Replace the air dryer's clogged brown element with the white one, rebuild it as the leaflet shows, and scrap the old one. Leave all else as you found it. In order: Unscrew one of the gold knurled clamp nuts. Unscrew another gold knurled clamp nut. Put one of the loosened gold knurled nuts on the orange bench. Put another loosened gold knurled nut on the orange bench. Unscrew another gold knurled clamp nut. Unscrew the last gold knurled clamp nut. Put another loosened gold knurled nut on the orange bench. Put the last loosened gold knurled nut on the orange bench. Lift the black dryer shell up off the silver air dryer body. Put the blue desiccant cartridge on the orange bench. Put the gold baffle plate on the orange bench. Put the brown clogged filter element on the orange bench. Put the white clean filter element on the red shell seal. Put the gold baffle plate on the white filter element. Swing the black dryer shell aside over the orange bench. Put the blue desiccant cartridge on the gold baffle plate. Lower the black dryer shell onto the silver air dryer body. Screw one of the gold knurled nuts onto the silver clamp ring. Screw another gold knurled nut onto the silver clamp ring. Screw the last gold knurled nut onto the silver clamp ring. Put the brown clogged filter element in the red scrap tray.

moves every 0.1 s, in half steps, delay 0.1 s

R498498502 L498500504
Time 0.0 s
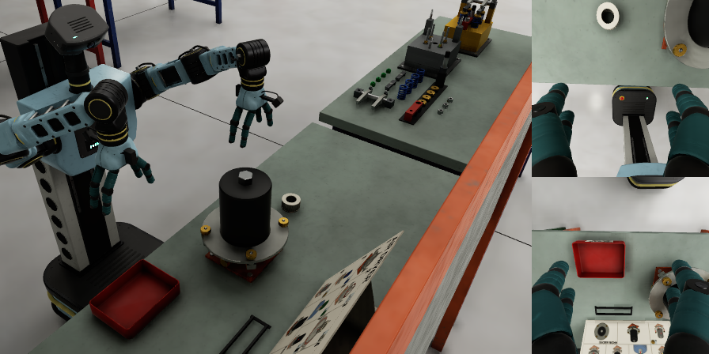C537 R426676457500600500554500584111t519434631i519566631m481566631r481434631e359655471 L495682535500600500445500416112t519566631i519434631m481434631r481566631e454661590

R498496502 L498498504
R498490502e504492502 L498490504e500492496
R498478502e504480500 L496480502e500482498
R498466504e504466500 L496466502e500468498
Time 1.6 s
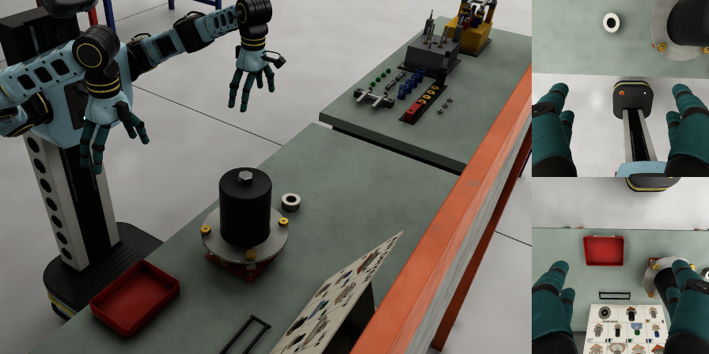C537 R426648457500600500554500584111t519434631i519566631m481566631r481434631e360629472 L495654535500600500445500416112t519566631i519434631m481434631r481566631e452635588

R498440502e504444502 L498442504e498444494
R498440502e504442502 L496442504e498444494
R498442502e504444500 L496444504e500446498
R498442504e504444500 L496444504e500446498
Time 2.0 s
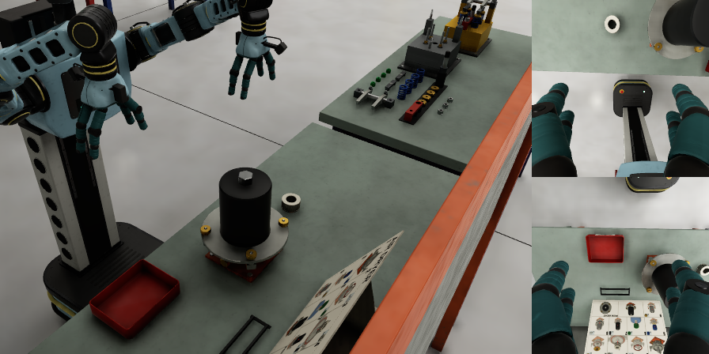C537 R426638457500600500554500584111t519434631i519566631m481566631r481434631e360620472 L495645535500600500445500416112t519566631i519434631m481434631r481566631e452626588

R498442504e504444500 L496444504e500446498
R498444504e504444500 L498444504e500446498
R498442502e504444500 L496444504e500444498
R498442502e504444500 L496444504e500444498
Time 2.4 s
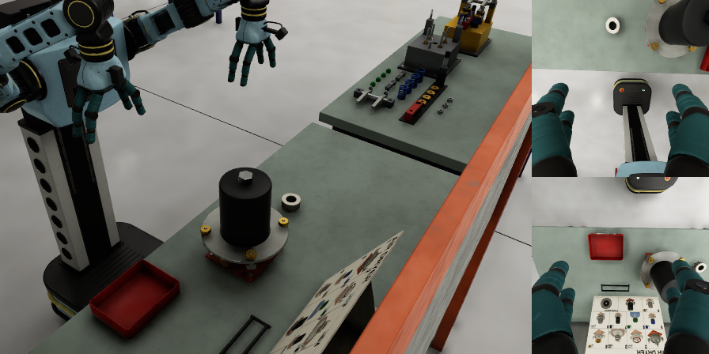C537 R426630457500600500554500584111t519434631i519566631m481566631r481434631e360611472 L495636535500600500445500416112t519566631i519434631m481434631r481566631e452617588

R498442502e504444502 L496442504e500444496
R498440504e506442501 L496440504e498444494
R498442504e504442502 L496442504e500444496
R498448504e502444498 L496450504e506446505
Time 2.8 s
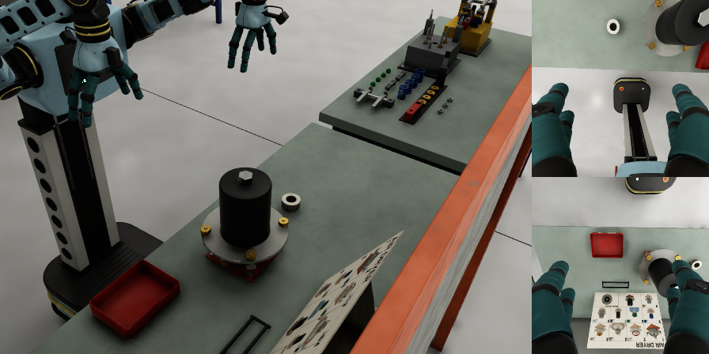C537 R426621457500600500554500584111t519434631i519566631m481566631r481434631e360602472 L495627534500600500445500416112t519566631i519434631m481434631r481566631e452608588

R498458502e500452496 L498460504e513452513
R498470502e502466496 L498472504e509466509
Le504482504
hold
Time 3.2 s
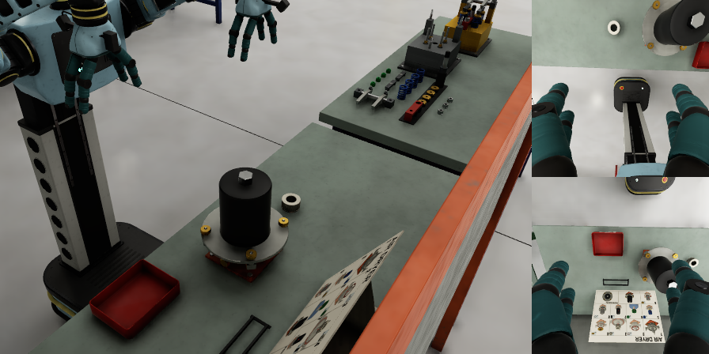C537 R426614457500600500554500584111t519434631i519566631m481566631r481434631e359594471 L495620534500600500445500416112t519566631i519434631m481434631r481566631e454600590

hold
hold
R486516523500498500500e478498496 L485508517500474500500
R472536545500496500500e449494490 L473516532500446500500e536494575
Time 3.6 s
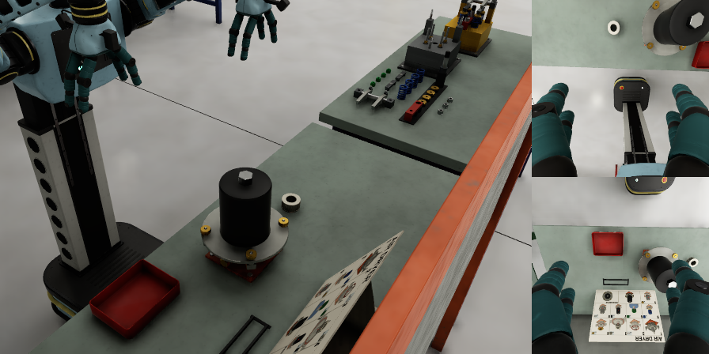C537 R426614457500600500554500584111t519434631i519566631m481566631r481434631e359593471 L495620534500600500445500416112t519566631i519434631m481434631r481566631e454599590

R455558568500494500500e424498482 L458526550500416500500e539484609
R445570583500492500500e420508479 L447530561498398500500e532480616
R437580592502492500500 L441536565498388502500
R436584594502490500500 L441540565498384502500
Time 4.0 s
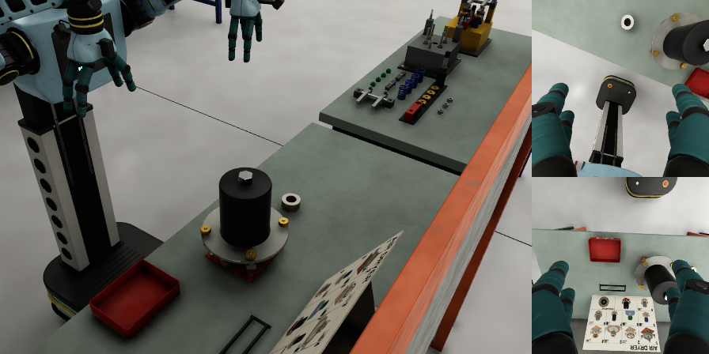C537 R420623466500600499551501586111t519434631i519566631m481566631r481434631e349593469 L489624541501600500486500401112t519566631i519434631m481434631r481566631e460597604

R438584593502490502500 L445540563500384502500
R438582593502490502500 L447538563500384502500
R439580591502490502500 L447536563500384502500
R441580589502492500500 L445536563498382502500e495496579
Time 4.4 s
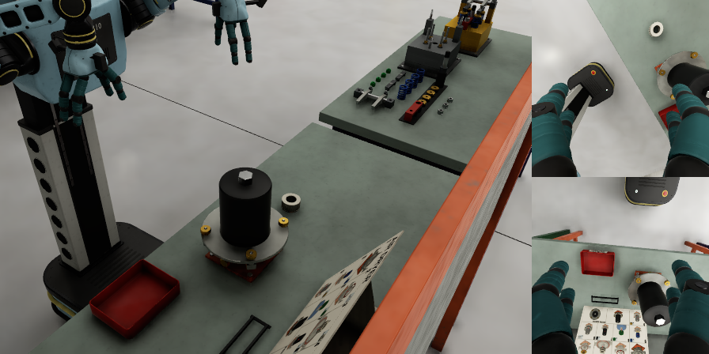C537 R410636481500600499547501588111t519434631i519566631m481566631r481434631e338597465 L481630550502600500547499412112t519566631i519434631m481434631r481566631e462596620

R447572581502492500500 L443538565500382504500e490494575
R451562568502494500500 L443538563500382502500
R466542547 L445538563500384502500
R480522526502496502500 L447538561500384502500
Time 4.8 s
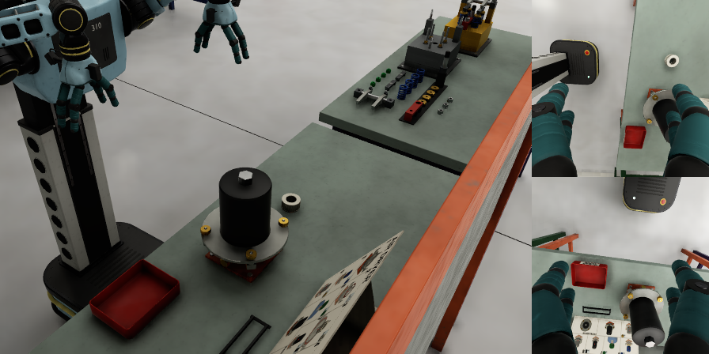C537 R402648493501600499543501590111t519434631i519566631m481566631r481434631e333601463 L472636559501600500590499457112t519566631i519434631m481434631r481566631e461595633

R493508513502498502500 L445538561500384502500
L445540561500382502500
L445540561500382502500
L445538561500384502500
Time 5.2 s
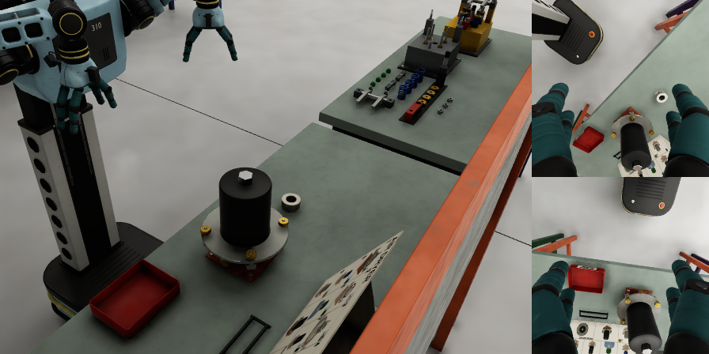C537 R401650495500600500542500591111t519434631i519566631m481566631r481434631e332602462 L464643569501600500598499519112t519566631i519434631m481434631r481566631e459596644

L448534556500394502500
L456530548500410502500
L469522533500438502500
L484512519
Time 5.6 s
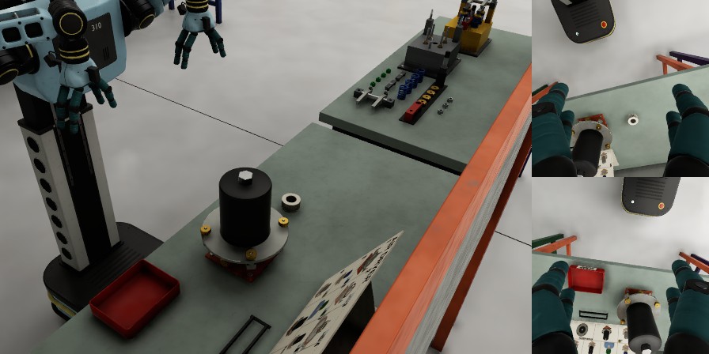C537 R401650495500600500542500591111t519434631i519566631m481566631r481434631e332602462 L457648577501600500573500568112t519566631i519434631m481434631r481566631e456599653

hold
hold
hold
hold
hold
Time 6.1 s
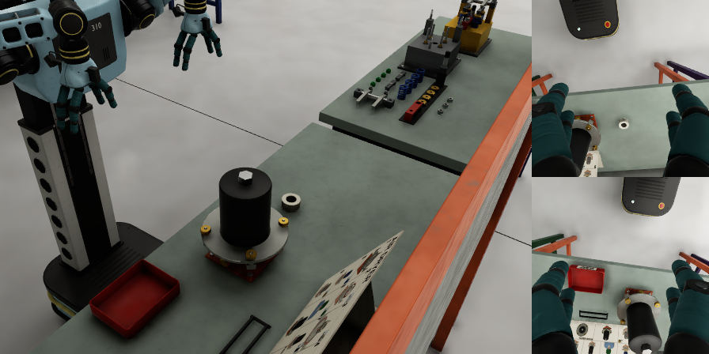C537 R401650495500600500542500591111t519434631i519566631m481566631r481434631e332602462 L455649579500600500566500575112t519566631i519434631m481434631r481566631e455600655

hold
L496498502
R496498502
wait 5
B505499500
